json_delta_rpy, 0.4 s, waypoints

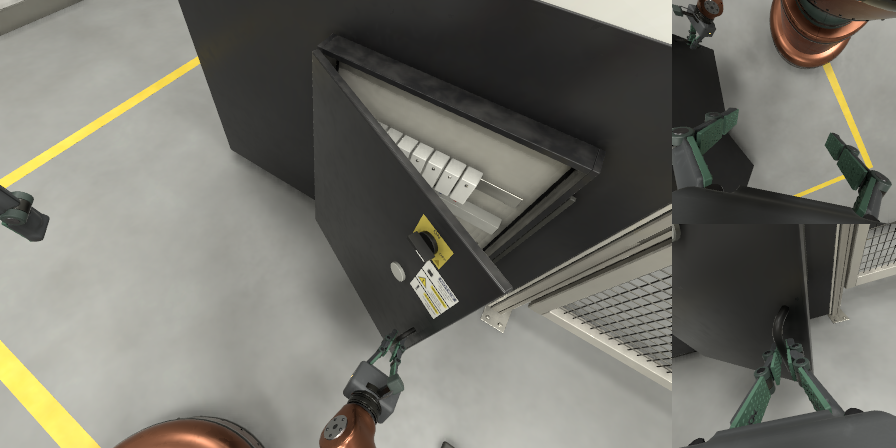R 322 -579 308, 60 -62 -50, -72 -70 0, 11. L 427 -64 806, 0 0 -100, 0 100 0, 138. Camera 238 -379 1080, 48 -13 -87, -19 -98 5

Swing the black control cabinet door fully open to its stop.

{"right": {"position": {"x": -12.9, "y": 106.8, "z": -0.3}, "rotation": {"roll": -1.2, "pitch": -1.7, "yaw": 3.4}, "grip": 0.00}, "left": {"position": {"x": -0.1, "y": -0.1, "z": 0.0}}}
